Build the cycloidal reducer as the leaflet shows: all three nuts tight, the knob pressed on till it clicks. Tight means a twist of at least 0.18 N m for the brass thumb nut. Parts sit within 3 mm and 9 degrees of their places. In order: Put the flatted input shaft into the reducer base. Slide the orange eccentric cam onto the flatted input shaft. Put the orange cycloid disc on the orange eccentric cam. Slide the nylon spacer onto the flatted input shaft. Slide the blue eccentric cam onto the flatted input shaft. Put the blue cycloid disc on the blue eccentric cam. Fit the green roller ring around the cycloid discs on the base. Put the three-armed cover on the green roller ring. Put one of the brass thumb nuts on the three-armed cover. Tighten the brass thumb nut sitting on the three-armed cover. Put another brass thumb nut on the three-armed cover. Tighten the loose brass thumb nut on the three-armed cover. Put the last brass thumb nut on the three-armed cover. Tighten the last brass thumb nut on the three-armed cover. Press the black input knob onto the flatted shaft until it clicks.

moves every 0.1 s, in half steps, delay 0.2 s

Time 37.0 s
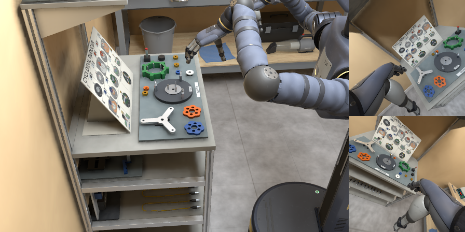C540 R572702634500600500400500510096t515488623i521606624m504606625r487607622l472604602e648707663 L522679539500600500600500490096t515512623i521394624m504394625r487393622l472396602e552649457

hold
Rm500498500
Ri498500500m500481499r500489501l500498501
Ri496500500m500456485r500458494l502476507
Ri495500500m502445462r502437467l506446496
Rm502460457r503451448l507440468
Ri498500500m502484470l505463455
Rm501496488l501490466
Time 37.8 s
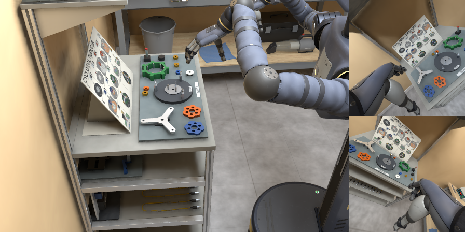C540 R572702634500600500401500510072t515488623i516604624m506545585r490540580l478541585e648707663 L522679539500600500600500490096t515512623i521394624m504394625r487393622l472396602e552649457

Rm500499494l500500486
Rt500501500i500499500m500500495r500500495l500501494
Rt500509501i500491501 L505500490
Rt500514501i500488501 L513500473
Rt500515501i500485501 L526500449
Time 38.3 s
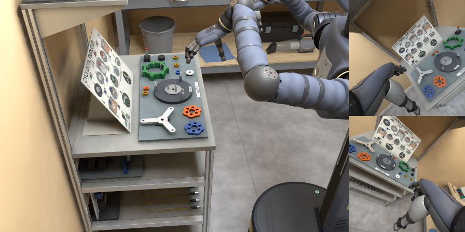C540 R572702634500600500400500510067t515491624i515602625m506544574r490540567l478539560e648707663 L522679538500600500600500490096t515512623i521394624m504394625r487393622l472396602e552649456

Rt500513500i500486500 L537500428
Rt500513500i500487500 L544500414
Rt500513500i500488500 L550498406
Rt500512500i500488500 L551498403e548510407
Rt500510500i500488500 L550500402e557512408
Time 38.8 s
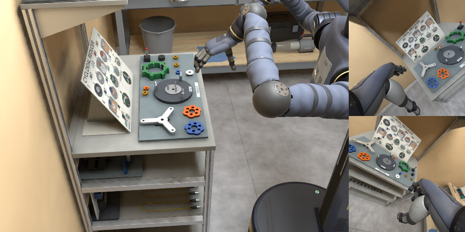C540 R572702634500600500400500510030t515515624i515577625m506544574r490540566l479539560e648707663 L532679516499600500600501490096t515512623i521394624m504394625r487393622l472396602e558652438

Rt500509500i500490500 L550500402e562518410
Rt500508500i500496500 L550500402e568524414
Rt500503500i500497500 L549500404e577524417
Ri499500500 L549500404
Rt501507498i501490498m500500499r500500499l500500499 L551498403
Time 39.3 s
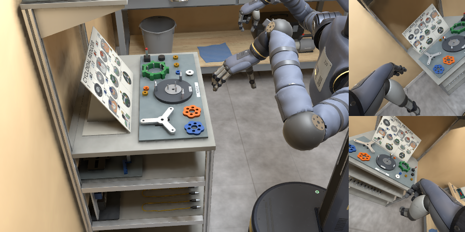C540 R572702634500600500400500510014t515526625i516567625m506544574r490540566l479539560e648707663 L544679493499600500600501490096t515512623i521394624m504394625r487393622l472396602e575657414

Rt500501500i500499500m500500501r500501500 L550498402
Rt500509498i501492498m500500499r500501499 L547500409
Rt499498501i499504501m500500501r500500501l501500500 L541500418
R500500500 L531500437
L522498457
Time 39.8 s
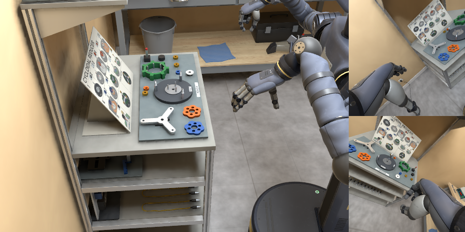C540 R572702634500600500400500510005t515532623i516561624m506544574r490541566l479539559e648707663 L556679468499600500600501490096t515512623i521394624m504394625r487393622l472396602e602667397

L511500479
L503500492
Rr500500499
hold
hold
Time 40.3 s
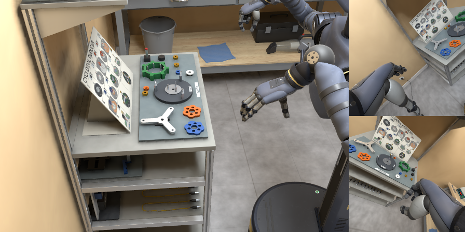C540 R572702634500600500400500510011t515528625i515565626m506544575r490540566l479539559e648707663 L559679462500600500600500490096t515512623i521394624m504394625r487393622l472396602e610670394

B505500502
B516500508
B531500515
B545501521
B554501525
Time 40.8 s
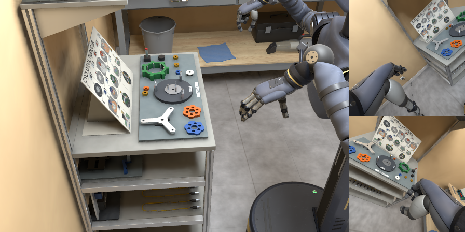C540 R562702632499600500400499507011t515528625i515565626m506544575r490540566l479539559e638707663 L554678460499600500600501493096t515512623i521394624m504394625r487393622l472396602e606670394

R491502499 B558501527
B556501526
R504498499 B549501524
B537501518
R506498500 B523500510
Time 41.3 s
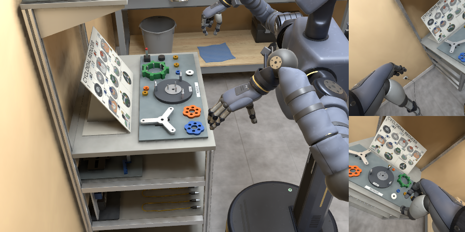C540 R525702626500600500400500499011t515528625i515565626m506544575r490540566l479539559e598707663 L532679454500600500600500501096t515512623i521394624m504394625r487393622l472396602e590670392

hold
hold
hold
hold
hold
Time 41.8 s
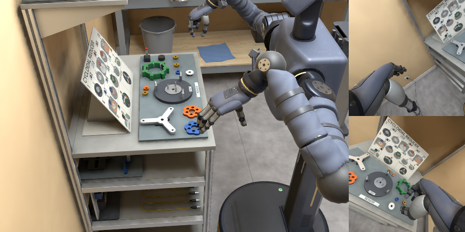C540 R519702624500600500400500497011t515528625i515565626m506544575r490540566l479539559e589707663 L529678452500600500600500503096t515512623i521394624m504394625r487393622l472396602e587670391

hold
hold
hold
hold
R497500499
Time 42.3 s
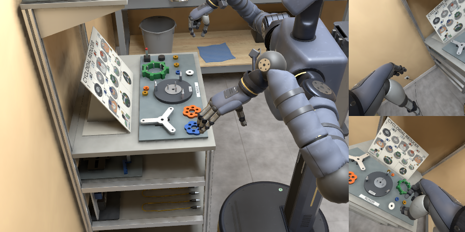C540 R519702624500600500400500497011t515528625i515565626m506544575r490540566l479539559e590707663 L528679452500600500600500503096t515512623i521394624m504394625r487393622l472396602e587670391

R491502499497496499500
R487502499497494497500e492502501
R482504498495492498500e484504498
R476504499495490498500e482504498
R471506496492486497500e480502497
